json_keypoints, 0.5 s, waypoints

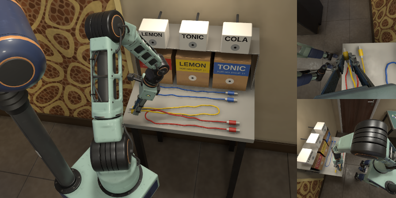R 368 210 901, -26 34 -90, 80 60 0, 19. Base. Camera -242 -425 1960, 49 44 -75, 58 -81 -10
{"arm": {"points": [399.2, 169.0, 1009.5, 352.8, 198.5, 901.1, 383.8, 221.9, 901.1]}, "base": [0.0, 0.0, 0.000]}

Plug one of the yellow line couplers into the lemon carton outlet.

{"arm": {"points": [427.2, 91.1, 1056.8, 412.3, 141.2, 948.3, 432.1, 143.3, 948.4]}, "base": [0.0, 0.2, 0.000]}
